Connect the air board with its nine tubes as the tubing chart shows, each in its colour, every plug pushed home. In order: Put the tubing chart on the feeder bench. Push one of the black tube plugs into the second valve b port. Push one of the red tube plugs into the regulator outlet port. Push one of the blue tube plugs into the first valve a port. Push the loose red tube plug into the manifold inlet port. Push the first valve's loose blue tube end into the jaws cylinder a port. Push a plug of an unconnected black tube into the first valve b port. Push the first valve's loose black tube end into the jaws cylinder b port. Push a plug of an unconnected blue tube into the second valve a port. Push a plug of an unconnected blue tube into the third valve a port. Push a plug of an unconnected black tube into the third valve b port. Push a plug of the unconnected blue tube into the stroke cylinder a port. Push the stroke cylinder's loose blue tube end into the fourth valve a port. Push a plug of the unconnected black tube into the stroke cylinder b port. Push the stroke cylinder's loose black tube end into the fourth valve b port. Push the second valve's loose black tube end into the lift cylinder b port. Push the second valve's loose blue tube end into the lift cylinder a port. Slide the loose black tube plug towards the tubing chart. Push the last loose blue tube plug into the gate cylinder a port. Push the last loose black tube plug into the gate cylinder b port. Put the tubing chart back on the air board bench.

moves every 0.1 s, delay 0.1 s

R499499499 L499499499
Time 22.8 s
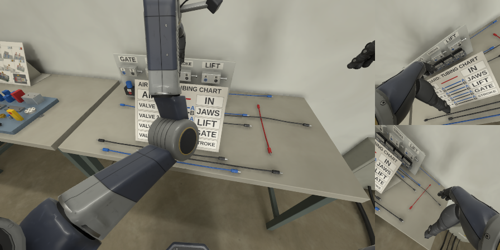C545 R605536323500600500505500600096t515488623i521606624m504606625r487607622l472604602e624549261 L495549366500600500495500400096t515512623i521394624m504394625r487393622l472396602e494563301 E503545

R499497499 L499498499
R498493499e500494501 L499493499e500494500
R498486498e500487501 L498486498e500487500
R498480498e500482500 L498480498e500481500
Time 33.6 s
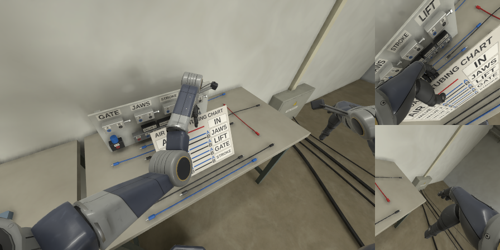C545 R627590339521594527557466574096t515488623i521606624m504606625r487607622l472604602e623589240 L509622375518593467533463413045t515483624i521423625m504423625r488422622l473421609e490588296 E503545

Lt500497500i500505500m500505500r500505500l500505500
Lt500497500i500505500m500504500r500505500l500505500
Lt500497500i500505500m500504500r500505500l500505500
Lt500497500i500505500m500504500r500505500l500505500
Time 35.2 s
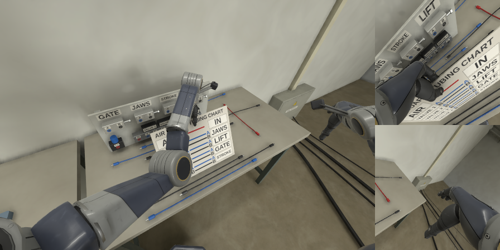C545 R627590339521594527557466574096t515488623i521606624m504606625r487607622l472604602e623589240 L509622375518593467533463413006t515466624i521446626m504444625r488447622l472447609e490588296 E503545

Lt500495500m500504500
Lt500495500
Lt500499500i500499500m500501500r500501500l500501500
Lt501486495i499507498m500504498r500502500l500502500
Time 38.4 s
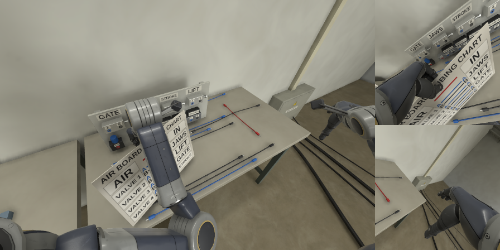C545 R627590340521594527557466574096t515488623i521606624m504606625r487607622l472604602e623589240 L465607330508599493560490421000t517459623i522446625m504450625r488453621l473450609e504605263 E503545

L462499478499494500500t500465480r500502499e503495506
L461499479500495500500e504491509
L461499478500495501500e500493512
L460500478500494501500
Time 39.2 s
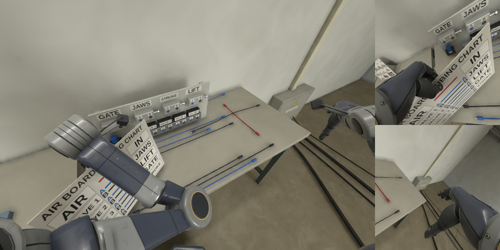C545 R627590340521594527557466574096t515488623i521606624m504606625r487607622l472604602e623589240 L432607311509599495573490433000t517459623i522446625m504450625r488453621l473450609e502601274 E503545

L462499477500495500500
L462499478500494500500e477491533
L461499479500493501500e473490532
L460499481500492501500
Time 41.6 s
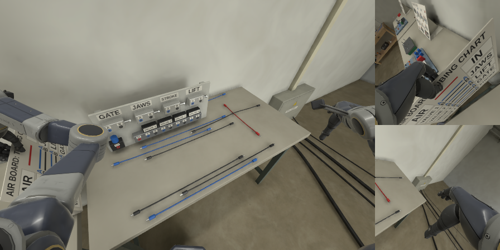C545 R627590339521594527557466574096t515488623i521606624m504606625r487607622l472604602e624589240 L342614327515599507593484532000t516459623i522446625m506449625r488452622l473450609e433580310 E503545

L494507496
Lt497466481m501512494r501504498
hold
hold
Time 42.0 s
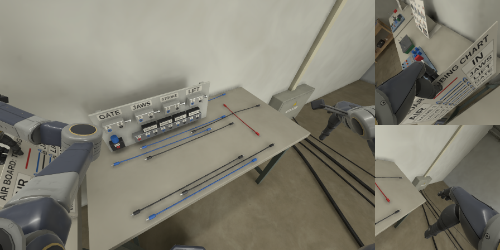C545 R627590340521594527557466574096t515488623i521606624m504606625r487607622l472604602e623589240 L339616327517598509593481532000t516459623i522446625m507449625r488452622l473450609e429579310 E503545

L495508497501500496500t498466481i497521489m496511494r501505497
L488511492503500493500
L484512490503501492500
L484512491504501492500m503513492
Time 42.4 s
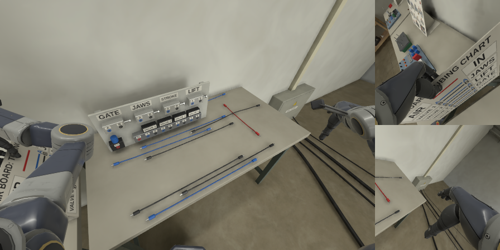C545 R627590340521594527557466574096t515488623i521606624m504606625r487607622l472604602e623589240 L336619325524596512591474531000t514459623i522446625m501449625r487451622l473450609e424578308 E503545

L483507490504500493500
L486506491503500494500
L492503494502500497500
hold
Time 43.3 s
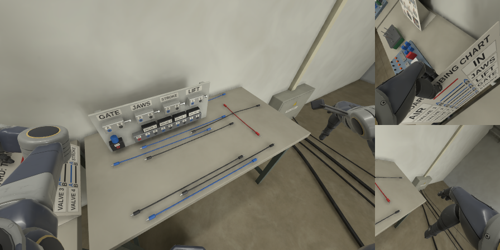C545 R627590340521594527557466574096t515488623i521606624m504606625r487607622l472604602e624589240 L330623322533593517588463529000t514459623i521446625m503449625r487451622l473450609e412574303 E503545

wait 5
Lt500469484
Lt499484494i499511496m501506497r501503499
Lt500501500i500499500m500499500r500499500
Lt500501500i500498500m500498500r500498500l500498500
Lt500502500i500497500m500497500r500497500l500496500
Lt499503500i500497500m500496500r500496500l500495500
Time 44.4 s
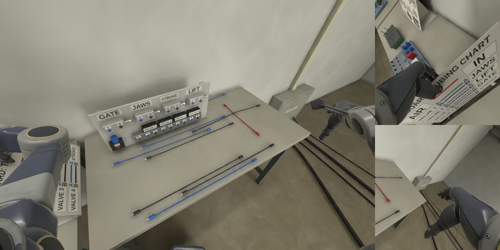C545 R627590340521594527557466574096t515488623i521606624m504606625r487607622l472604602e624589240 L329623322533593517588463529000t515461624i522445625m503447626r487449622l473450609e412574303 E503545

Lt500509500i500491500m500489500r500487500l499488500
Lt500517500i500483500m500484499r500482500l499481500
Lt500523500i500477500m501482499r500474500l499477501
Li499483500m501482500
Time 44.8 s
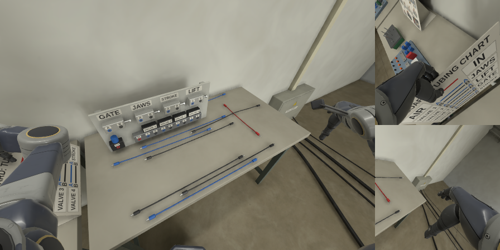C545 R627590340521594527557466574096t515488623i521606624m504606625r487607622l472604602e624589240 L329623322533593517588463529018t515469624i522436625m503437625r487438622l472437609e412574303 E503545

Lt500510500l501489499
Lr500496499l501494499
hold
hold
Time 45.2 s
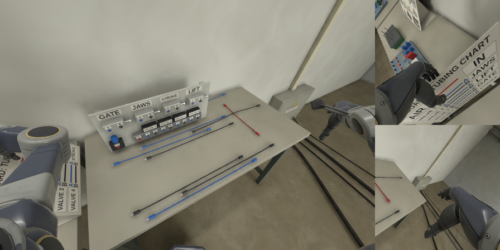C545 R627590340521594527557466574096t515488623i521606624m504606625r487607622l472604602e624589240 L329623322533593517588463529052t515487624i521419625m504420625r487419622l472419609e412574303 E503545

Ll500499500
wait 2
L497494497
L491484494
L491474493500501500500
L496466494501503500500
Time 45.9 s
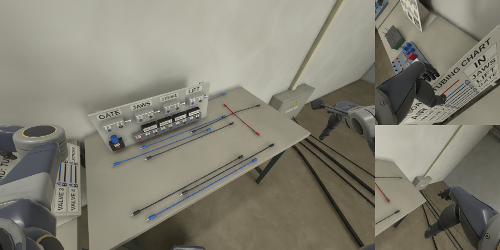C545 R627590340521594527557466574096t515488623i521606624m504606625r487607622l472604602e624589240 L328621321533593517588463529053t515487624i521419625m504420625r487418621l472417609e410573302 E503545

L513471502502507501500
L534484512503510502500
L547494519504512502500e545508522
L550497520504512502500e547507519
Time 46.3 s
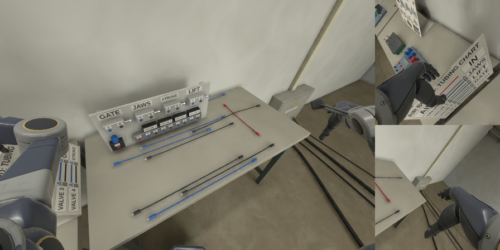C545 R627590340521594527557465574096t515488623i521606624m504606625r487607622l472604602e624589240 L334609323533593516591464519053t515487624i521419625m504419625r487418621l472417609e416570307 E503545

L549499520504512502500e546506515
L547500519504513502500
L547499518504513501500
L547498518504512501500
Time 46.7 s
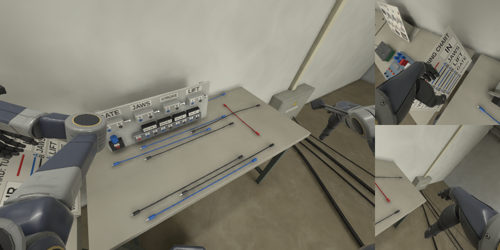C545 R627590339521594527557466574096t515488623i521606624m504606625r487607622l472604602e623589240 L355608332533593516594467499053t515487624i521419625m504419625r487418621l472417609e436573313 E503545

L547498519505512502500
L548498519505512502500e541505498
L547498519504512502500e541505495
L547499518504513502500e537505493
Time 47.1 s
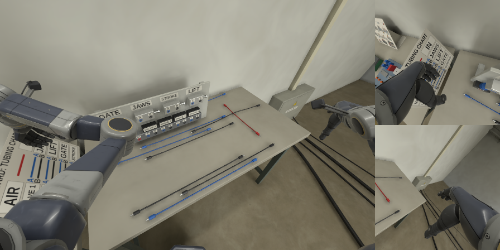C545 R627590339521594527557466574096t515488623i521606624m504606625r487607622l472604602e624589240 L377607340533593516593471479053t515487624i521419625m504419625r487418621l472417609e456577313 E503545

L547498519504513501500
L547498519504512501500
L546498519504512502500
L545498519505512502500
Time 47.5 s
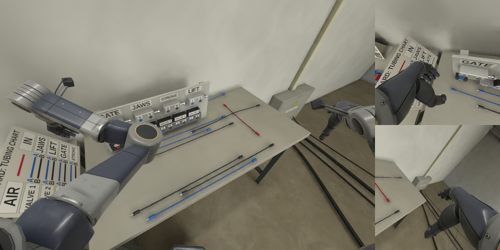C545 R627590339521594527557466574096t515488623i521606624m504606625r487607622l472604602e623589240 L398607349533593516588476460053t515487624i521419625m504419625r487418621l472417609e473580309 E503545

L546497519505512502500e530503485
L548496518504512502500e528502484
L548496518504513501500e526503483
L546496519504513501500e522503484
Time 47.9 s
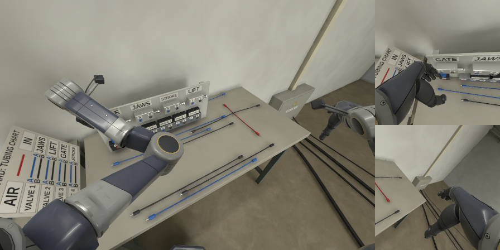C545 R627590339521594527557466574096t515488623i521606624m504606625r487607622l472604602e623589240 L420605358532593516580482442053t515487624i521419625m504419625r487418621l472417609e486582301 E503545

L545496519505512502500e519503485
L545498520505512502500e517504485
L546498520504512502500e515504485
L547497520504512502500e513502487
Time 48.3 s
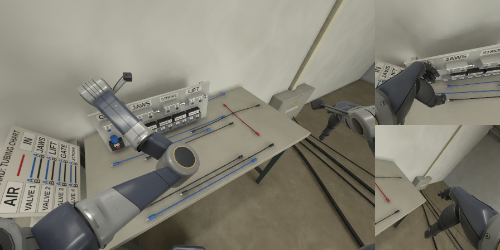C545 R627590339521594527557466574096t515488623i521606624m504606625r487607622l472604602e623589240 L438604366532593516569488429053t515487624i521419625m504419625r487418621l472417609e496584294 E503545

L547498519505512502500e512502488
L545498517505512502500
L539498514504511501500
L530498511503508501500
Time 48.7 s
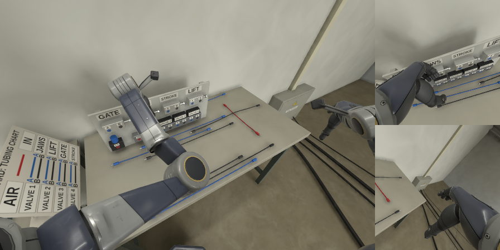C545 R627590339521594527557466574096t515488623i521606624m504606625r487607622l472604602e623589240 L462603376532594516552496415053t515487624i521419625m504419625r487418621l472417609e501585288 E503545

L518499506502505500500
L506499501
hold
L498499499
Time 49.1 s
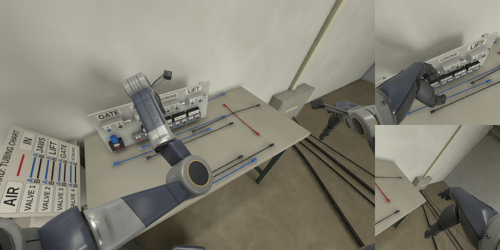C545 R627590339521594527557466574096t515488623i521606624m504606625r487607622l472604602e623589240 L472603380532593515545499411053t515487624i521419625m504419625r487418621l472417609e502585287 E503545

hold
Lt500501501i500498501m500501500
Lt500507501i499492501m500512495r500508498l500502500
Lt500516501i496483501m501526480r501529485l503519498
Lt500521499i495482499m502532461r502539466l506540481
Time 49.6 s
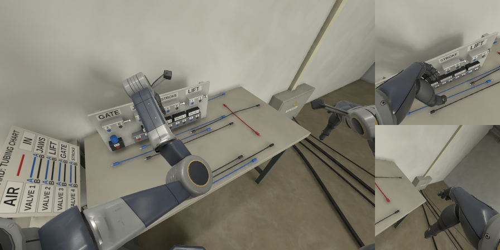C545 R627590339521594527557466574096t515488623i521606624m504606625r487607622l472604602e623589240 L472603380532593516545499411056t515491625i520414626m504426623r487423620l473418609e502585287 E503545

Lt501519498i496484497m502525460r502532452l506542459
Lm501511470r502515463l504524455
Ll501506471
Lm500501494l499498490
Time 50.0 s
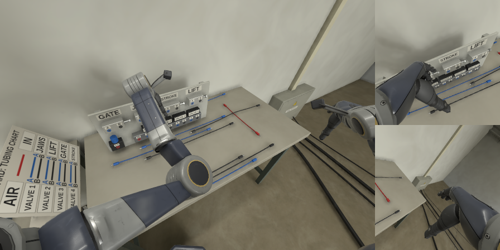C545 R627590339521594527557466574096t515488623i521606624m504606625r487607622l472604602e623589240 L471603380532593516545499411071t515511623i516395624m506456578r490461572l479462567e502585287 E503545

Lm500500498r500500498l500499497
Lr500499496l500499497
hold
B502497500
B505492500
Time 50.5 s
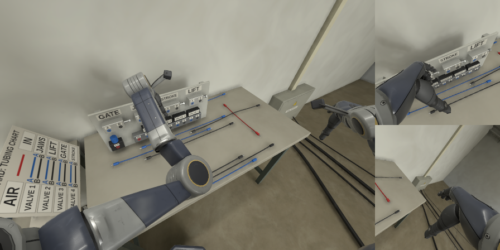C545 R627590339521594527557466574096t515488623i521606624m504606625r487607622l472604602e623589240 L471603380532593516545499411072t516512623i516394624m506456575r490460567l478461560e502585287 E503545

B509487500
B513482501
B516477501
B519473501
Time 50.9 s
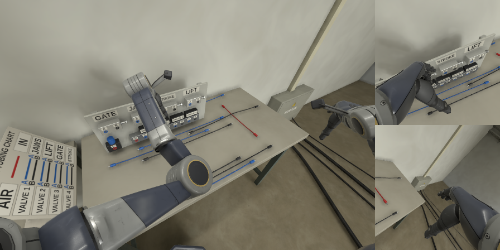C545 R627589340521594527557465574096t515488623i521606624m504606625r487607622l472604602e624589241 L472603381533593516545499411072t516512623i516394624m506456575r490460566l478461560e503585288 E503545

B522468501
B525464501
B528460501
B530457501
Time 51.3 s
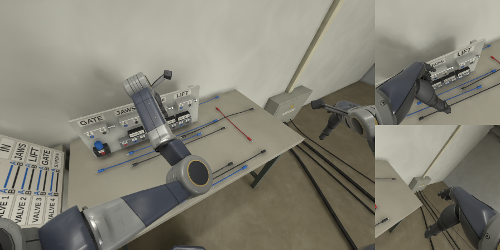C545 R627590340521594527557466574096t515488623i521606624m504606625r487607622l472604602e624589240 L472603380533593516545499411072t516512623i516394624m506456575r490460566l478461560e503585287 E503545

B532454501
B535451501
B537448502
B538446502
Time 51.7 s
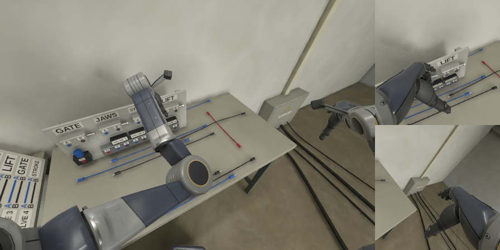C545 R627590340521594527557466574096t515488623i521606624m504606625r487607622l472604602e626589242 L472603380533593516545499411072t516512623i516394624m506456575r490460566l478461560e505585289 E503545

B538444501
B539443501
B541442502
B541442502
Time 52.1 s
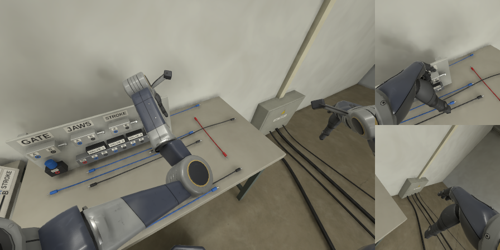C545 R627590340521594527557466574096t515488623i521606624m504606625r487607622l472604602e623589240 L472603380533593516545499411072t516512623i516394624m506456575r490460566l478461560e502585287 E503545

B541442502
B540443501
B539443501
B538444502
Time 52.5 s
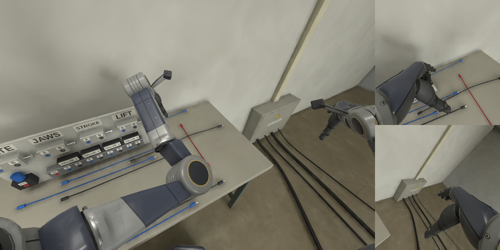C545 R627590339521594527557466574096t515488623i521606624m504606625r487607622l472604602e623588240 L471603380532593516545499411072t516512623i516394624m506456575r490460566l478461560e502585287 E503545

B538446502
B536449501
B534452501
B532455501
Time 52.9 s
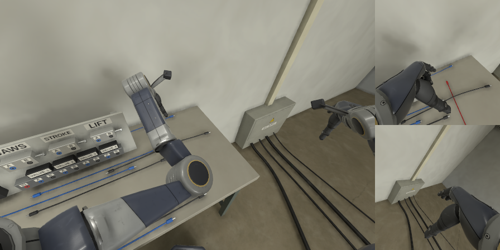C545 R626590339521594527557466574096t515488623i521606624m504606625r487607622l472604602e623589240 L471603380532593516545499411072t516512623i516394624m506456575r490460566l478461560e501585287 E503545

B530458501
B527461501
B524465501
B521470501
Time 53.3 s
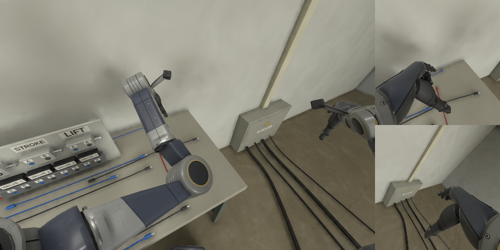C546 R626590339521594527557466574096t515488623i521606624m504606625r487607622l472604602e623588239 L471603380532593516545499411072t516512623i516394624m506456575r490460566l478461560e502585286 E503545

B518474501
B515479501
B511484501
B508489500
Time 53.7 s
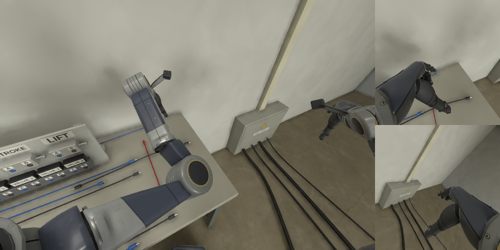C546 R626590339521594527557466574096t515488623i521606624m504606625r487607622l472604602e622588240 L471603380532593516545499411072t516512623i516394624m506456575r490460566l478461560e501585286 E503545

B505493500
hold
hold
hold
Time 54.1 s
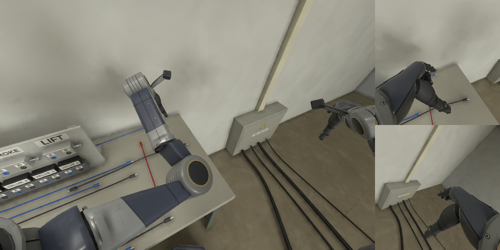C546 R626590339521594527557466574096t515488623i521606624m504606625r487607622l472604602e623588240 L471603380532593516545499411072t516512623i516394624m506456575r490460566l478461560e501585286 E503545

hold
hold
hold
hold
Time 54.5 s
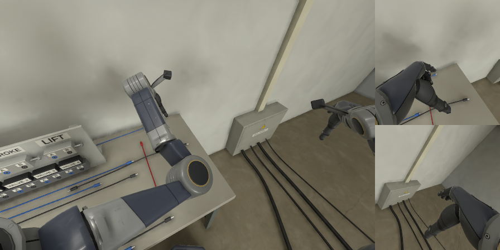C545 R627590339521594527557466574096t515488623i521606624m504606625r487607622l472604602e623589240 L472603380533593516545499411072t516512623i516394624m506456575r490460566l478461560e502585287 E503545

hold
hold
hold
hold
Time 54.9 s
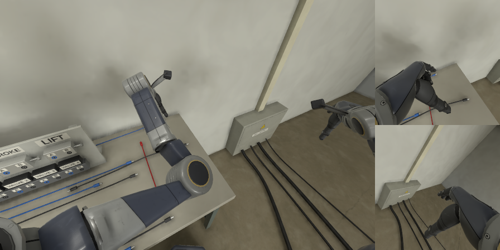C545 R627590339521594527557466574096t515488623i521606624m504606625r487607622l472604602e623589240 L471603380532593516545499411072t516512623i516394624m506456575r490460566l478461560e502585287 E503545

hold
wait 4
R499498499e501501502 Le500501502
Re502502504 L499498499e500503503
R499498499e503503505 L499498499e500504504
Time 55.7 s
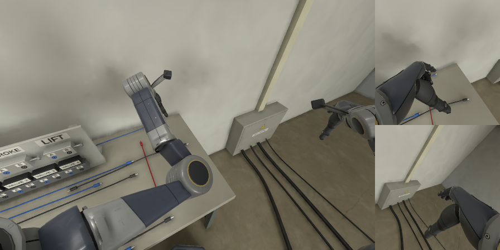C545 R627589340521594527557466574096t515488623i521606624m504606625r487607622l472604602e623588240 L472602380533593516545499411072t516512623i516394624m506456575r490460566l478461560e502585287 E503545

Re504504506 Le500506505
Re504505507 Le500507505
Re504506507 Le500507506
Re503506507 Le499507506
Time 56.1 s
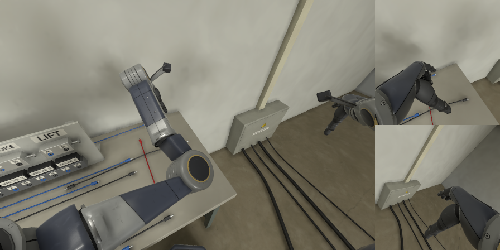C545 R627582340521594527557466574096t515488623i521606624m504606625r487607622l472604602e625584242 L472595380532593516545499411072t516512623i516394624m506456575r490460566l478461560e502581289 E503545

Re503506507 Le499507505
R498499498e503505506 Le499506505
Re502505505 L499500499e499506504
Re501503504 L498500499e499504503
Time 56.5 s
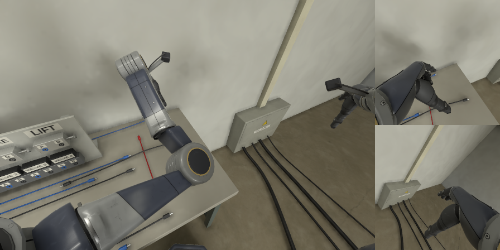C545 R627574339521594527557466574096t515488623i521606624m504606625r487607622l472604602e626578245 L472587380532593516545499411072t516512623i516394624m506456575r490460566l478461560e502576291 E503545

Re501502503 Le499503502
hold
hold
hold
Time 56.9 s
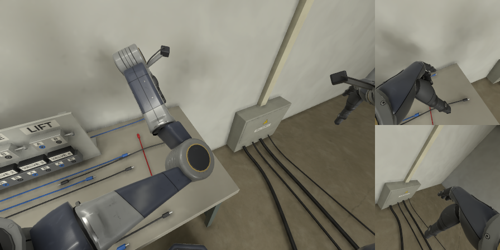C545 R627571339521594527557466574096t515488623i521606624m504606625r487607622l472604602e627576246 L471584380532593516545499411072t516512623i516394624m506456575r490460566l478461560e502574292 E503545

R499500499
hold
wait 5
L502512500500501500500t499495501i499504501
L507526501500502500500t499485501i499516501
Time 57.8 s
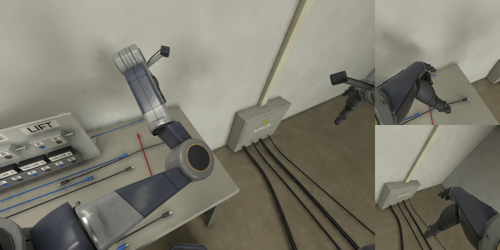C545 R627571339521594527557466574096t515488623i521606624m504606625r487607622l472604602e627576246 L471584380532593516545499411072t516512623i516394624m506456575r490460566l478461560e502574292 E503545

L510538502500503500500t500484499i500517498
L513546502501503500500t500486496i500514495
L514549501501504500500t500489489i501513483e501526485
L514549500500504500500t501488484i501511485e500523485
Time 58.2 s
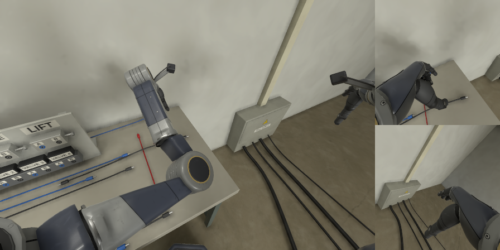C545 R627571339521594527557466574096t515488623i521606624m504606625r487607622l472604602e627576246 L475597381533593514542499409049t515498623i515411624m506456575r490460566l478461560e502584287 E503545

L514549500500503500500t501490487i501510489e497524486
L513551501501503500500t501488492i501510497e495524487
L514551501501504500500t501490497i502512500e494522488
L514551501500504500500t501489499i501505500e493520490
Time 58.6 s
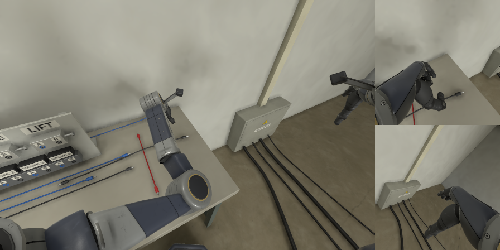C545 R627571339521594527557466574096t515488623i521606624m504606625r487607622l472604602e627576246 L483623382534593513536500407026t516482607i516426608m506456575r490460566l478461560e501595281 E503545

L513549501500503500500t500495498i501504498m500500499r500500499l500500499
L511546501501503500500t499503500i500503500m501500500r500499500l501500500
L509538501501503500500t500499500i500503500
L507528502t501499501r500500501l500500501
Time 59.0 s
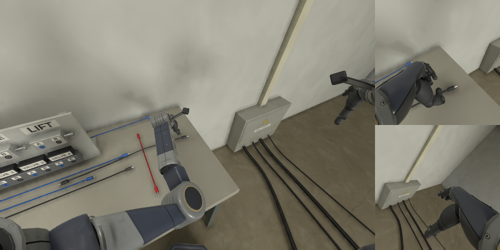C545 R627571339521594527557466574096t515488623i521606624m504606625r487607622l472604602e627576246 L489643383534593511531500405013t517473606i518433607m506456574r490460566l478461559e498603277 E503545

L503515501500501500500t501497500
Li500503499
Lt501491497i502510496m499500498r500500497l500500498
Lt500498500i500500501m499500500r500500499l501500500
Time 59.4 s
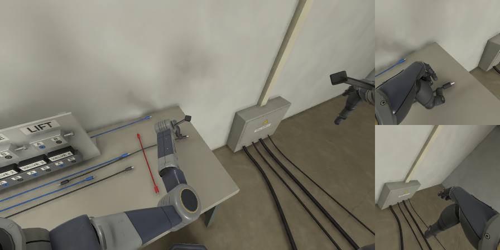C545 R627571339521594527557466574096t515488623i521606624m504606625r487607622l472604602e627576246 L491653384534593510529500404011t518473606i518436607m507456574r490460566l478461560e496606277 E503545

hold
Li499494502m500500501r500500501
hold
L500499499
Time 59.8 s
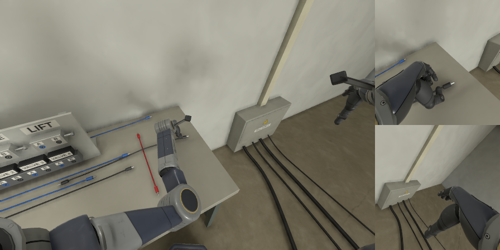C545 R627571339521594527557466574096t515488623i521606624m504606625r487607622l472604602e627576246 L491653384534593510529500404008t518470606i518437608m506457574r490460565l479461560e496606277 E503545

hold
hold
hold
E509501
E532504
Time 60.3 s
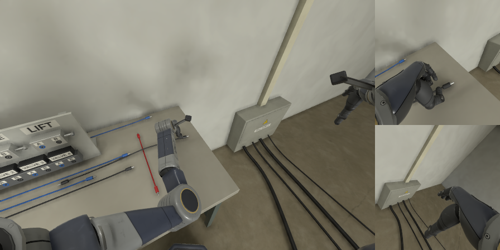C545 R627571339521594527558466574096t515488623i521606624m504606625r487607622l472604602e627576245 L492653384534593510529500404009t517470606i518436608m506456574r490460566l479461560e496606276 E503545

E560508
E578511
E575511
E552507
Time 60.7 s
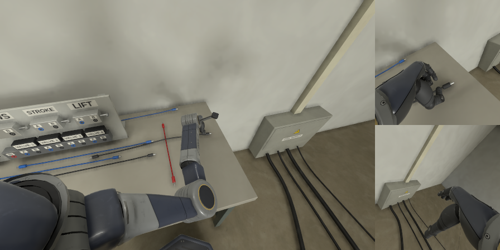C547 R651570305527594521574466557096t515488623i521606624m504606625r487607622l472604602e628575214 L532652382535593501504500400009t517470606i518436608m506456574r490460566l479461560e509605277 E517547

hold
hold
hold
hold
